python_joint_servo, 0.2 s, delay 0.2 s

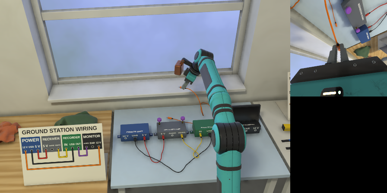R joints -26 22 67 24 81 -69, 789 458 278, -3 44 -90, -100 -6 1, 11. Camera -576 39 1253, 72 36 -59, 42 -91 -3
arm.servo_j([-0.455, 0.387, 1.174, 0.425, 1.410, -1.209])
arm.gripper.move(0.011)

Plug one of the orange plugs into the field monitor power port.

arm.servo_j([-0.336, 0.270, 1.328, 0.405, 1.332, -1.128])
arm.gripper.move(0.000)
